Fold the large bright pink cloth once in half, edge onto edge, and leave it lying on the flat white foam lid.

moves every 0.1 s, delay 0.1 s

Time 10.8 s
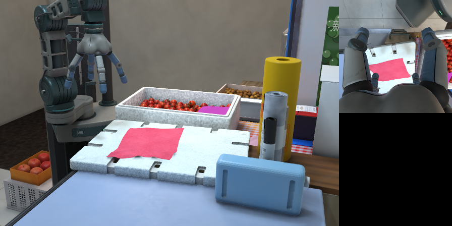C519 R441575556500600500592500539160t500407658i593500658m500593658r407500658e392529607

hold
Ri503500499r497500499
Ri511500495r489500495
Ri518500490r482500490
Ri523500486r477500486
Ri515500490r485500490
Ri514500490r486500490
Ri509500492r491500492
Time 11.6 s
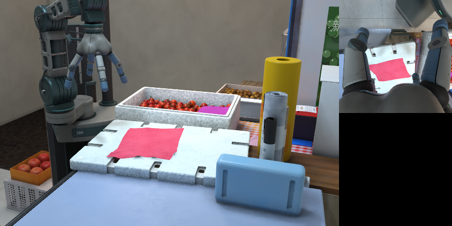C519 R441575556500600500592500539160t500407658i616500645m500593658r384500645e392529607

hold
Rt500501500m500499500
R503501496501498499500t500512500m500488500
R507504489502494498500
R513507481503490497500t500511499m500489499
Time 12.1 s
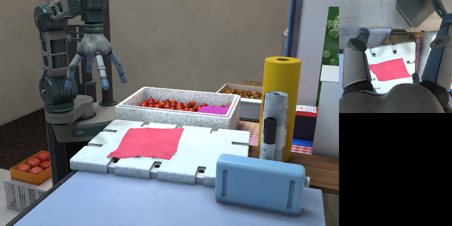C519 R441575555501600501591499541154t500414658i624500638m500587658r376500638e394529605

R517509474503486495500t500511499m500490499
R520510471503484494500t500511500m500489500
R521512470502483495500t500512500m500488500
R521512470501483496500t500513500m500488500
R521512470500483496500t500512500m500488500
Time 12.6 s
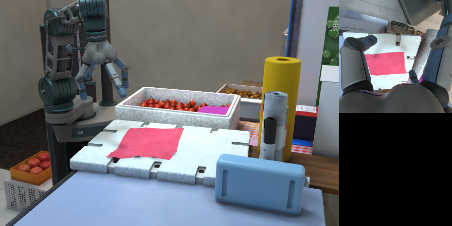C519 R451580542508599508577488563120t500432657i624500638m500570658r376500638e410533589

R520511470499483496500t500512500m500488500
R520510470497483496500t500512500m500488500
R520510472494483497500t500512500m500488500
R519510473493483498500t500512500m500488500
R519511474492483499500t500512500m500488500
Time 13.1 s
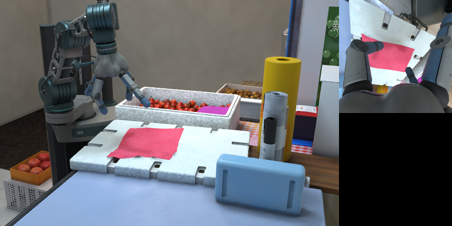C519 R461585528511599508556487582086t500449657i624500638m500555658r376500638e419541578

R519512473492484499500t500512500m500488500
R520515473492484501500t500512500m500488500
R520518472494484503500t500512500m500487500
R521521473496485504500t500505500m500487500
R519522474498487505500t500505500m500494500
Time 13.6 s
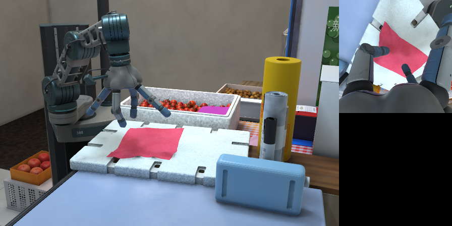C519 R471593514509600499528498596050t500468658i624500638m500537658r376500638e429548570

R515519478500490505500m500494500
R513516484501492505500t500504499i499500500m500496498r501500500
R508511490500495504500t500507497i497500503m500490496r503500503
Rt500500501i500500499m500499500r500500499
R500500499t500498501i501500499r499500499
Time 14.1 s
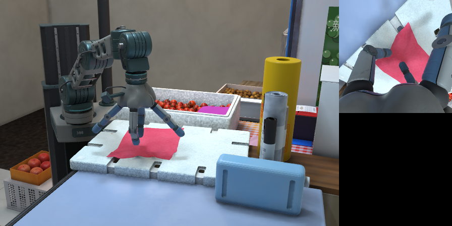C519 R479603504500600500511500599032t500475656i623500639m500526656r377500639e440554562

hold
hold
R500502500
R501508500
R503514500500501500500
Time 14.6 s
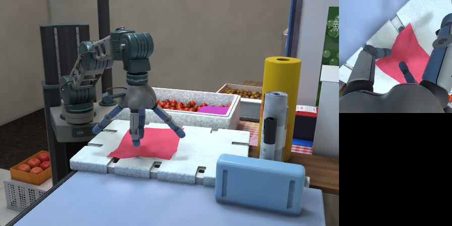C519 R479603504500600500511500599035t500473657i624500638m500527657r376500638e440554562

R503516500
R502515500
R500511500
R499507500
R500504500
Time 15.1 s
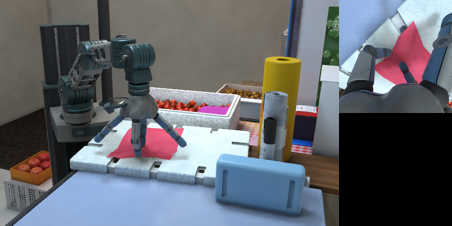C519 R480610503500600500512500599035t500473657i624500638m500527657r376500638e439554562

R500504500
R500503500
R500503501
R500503500
R500503500
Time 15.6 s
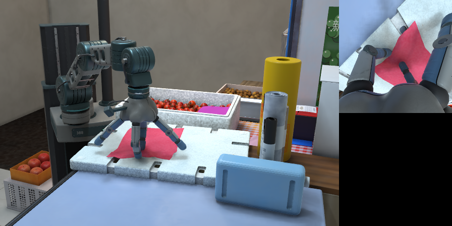C519 R480612504500600500512500599035t500473657i624500638m500527657r376500638e438555562

R500503500
hold
R500503499
hold
Rm500502501
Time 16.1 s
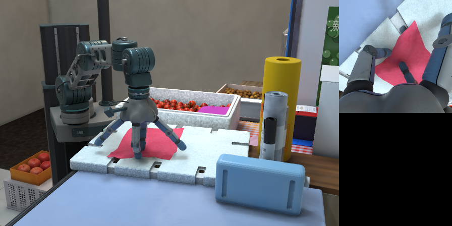C519 R480612504500600500512500599035t500473657i624500638m500526657r376500638e439555562

hold
R500503499500500500500t500501500m500501501e495509495
Rt500505500m500497501e495509495
R499503500
R500503500t500505500m500496500
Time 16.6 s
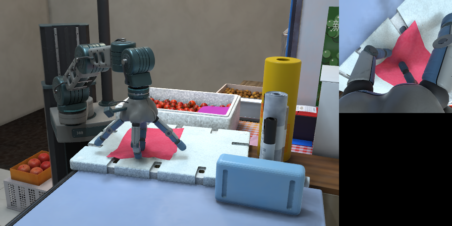C519 R480612504500600500512500599029t500476657i624500638m500524657r376500638e437557561

Rt500505500m500496500
Rt500505500m500496500
Rt500505500
Rt500505500m500497501
Rt500505500m500497501
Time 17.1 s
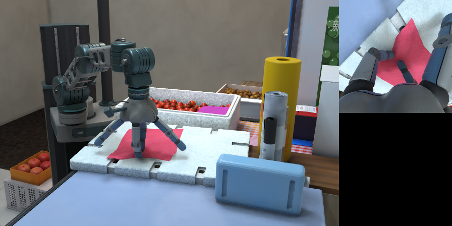C519 R480612504500600500512500599018t500483657i624500638m500519657r376500638e437557561

Rt500505500m500497501
Rt500505500m500496501
Rt500505500m500496501
Rt500505500m500496501
Rt500505500m500496501
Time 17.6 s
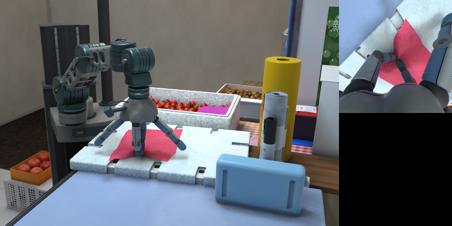C519 R480612504500600500512500599004t500490658i624500638m500513657r376500638e437557561

Rt500506500m500496501
Rt500506499m500501500
Rt500507496i499500501m500491496r501500501
Rt500516490i496500504m500478487r504500504
Rt500522485i493500506m500467478r507500506
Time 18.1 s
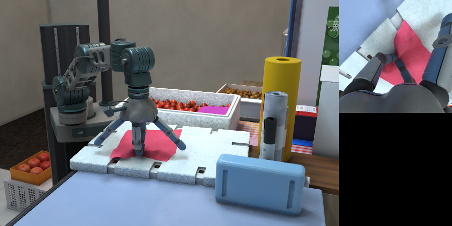C519 R480612504500600500512500599000t500493659i624500638m500512658r376500638e437557561

Rt500524484m500466476
Ri493500505r507500505
R502497500498500500500i493500505r507500505e512488512
R502487504495500500500i493500505r507500505e525472526
R502477511490500502500i493500505r507500505e527464541
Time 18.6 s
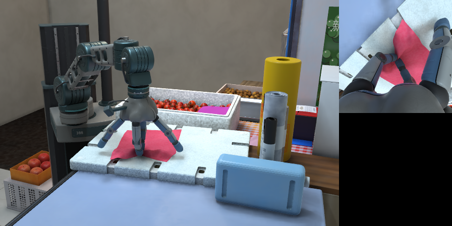C519 R480611503501600498512501599000t500493658i614500646m500511658r386500646e439556562

R500471518486500503500i493500505r507500505e518463548
R499472521483500503500i493500504r507500504e506465548
R500476522482500504500i493500504r507500504e496471547
R502480524482500504500i494500503r506500503e493476545
R503482526483500503500i494500503r506500503e491480543
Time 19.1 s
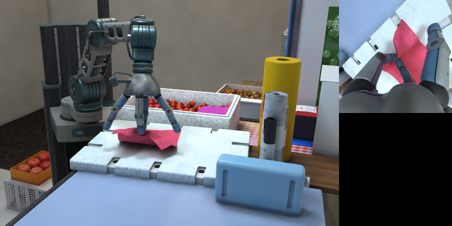C519 R481596513497595469511531594000t500493658i603500653m500511658r397500653e443536589

R503486529483500503500i495500502r505500503
R503490531483500503500i496500502r504500502
R504496532484501503500
R504502530486501502500
R504506527488500502500
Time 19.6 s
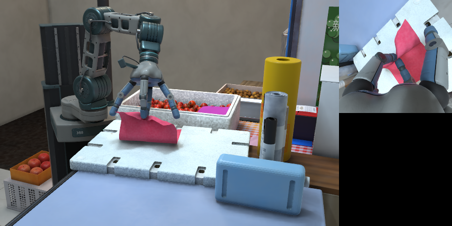C519 R482592526494583445510555583000t500493658i598500656m500511658r403500656e438530605

R503507523490500502500
R502506516493500501500
R501503507
hold
hold
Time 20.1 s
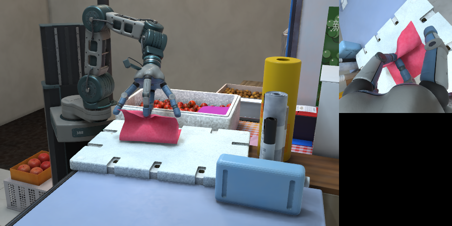C519 R483594534493575434509566575000t500493658i597500656m500511658r403500656e435529613

hold
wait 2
R500507508498500501500
R500515515495500501500
R501524521494500501500
R500530521496500501500
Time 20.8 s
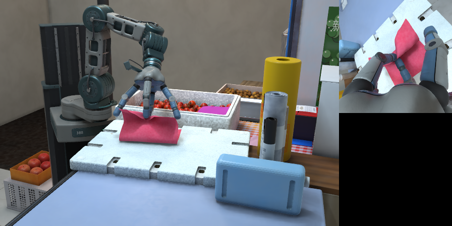C519 R483598538492572431509569572000t500493658i597500656m500511658r403500656e436529615

R500528516
R500521510
R499511504
hold
R500500500
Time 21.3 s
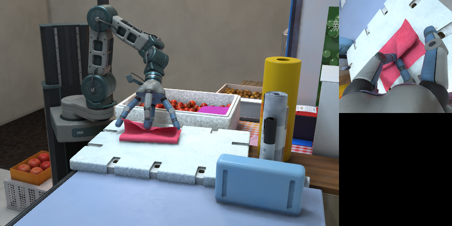C519 R483609544491570430508571570000t500493658i597500656m500511658r403500656e438529616

hold
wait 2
R500498500t500520486i503500499m500471480r497500499
R500496500t500500496i513500493m500490491r487500493
R500495501t500485499i515500491m500512499r481500488
R500495503t500478500i523500484m500520501r482500488
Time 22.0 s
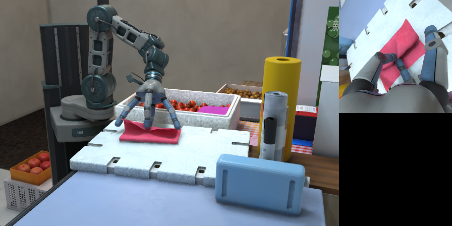C519 R483608544491571430508571570000t500492658i601500654m500510657r399500655e438529616

R501495509503500499500t500478501i516500488m500524503r486500490
R502493515507500498500i511500491m500515502r490500492
R501485517510500495500t500496500i505500496m500506500r493500494
R500476515511500492500
R498465510511499490500
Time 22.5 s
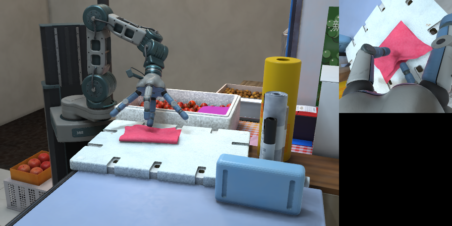C519 R484604550494577436510564576044t500468657i623500639m500532658r378500640e433529618

R497458504510499490500
R498458500508499491500
R498463498505499492500
R498469497504500494500
R498475497503500495500
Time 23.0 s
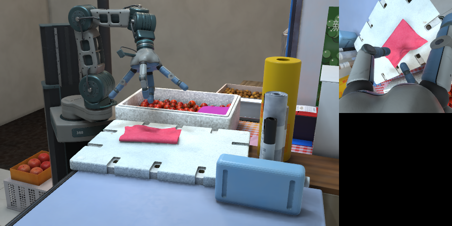C519 R483585552509585449518549585044t500469658i624500638m500532657r376500638e420529619

R500486498
hold
hold
hold
hold
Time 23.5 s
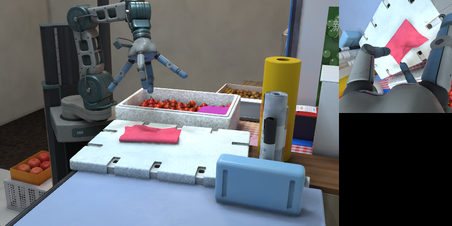C519 R483578552513586451520546586044t500469658i624500638m500532657r376500638e420529619

hold
hold
hold
hold
hold
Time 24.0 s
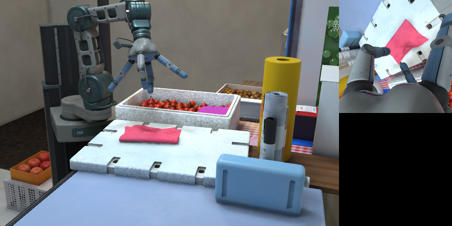C519 R483578552513586451520546586044t500469658i624500638m500532657r376500638e420529619

hold
hold
hold
hold
hold
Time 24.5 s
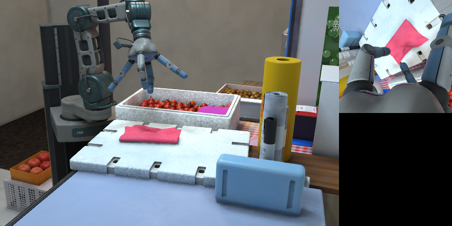C519 R483578552513586451520546586044t500469658i624500638m500532657r376500638e420529619

done
